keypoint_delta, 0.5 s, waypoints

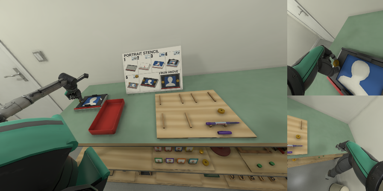R 434 167 111, 0 100 0, 65 0 76, 96, tips 15 -12 123, 21 106 124, 4 106 125, -13 107 122, -28 104 102. L -518 369 547, 0 100 0, 81 0 -58, 11, tips 14 -28 124, 16 -65 126, 7 -45 69, -10 -42 62, -21 -40 56. Base. Head 41 26. Camera 409, -8 58 81, 99 14 0

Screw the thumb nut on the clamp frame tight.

R500500500500500499500500499t500500500 L500500499491499508510499495t495484497i505516495m500500499r500500499l500500500 B500500500 E499500
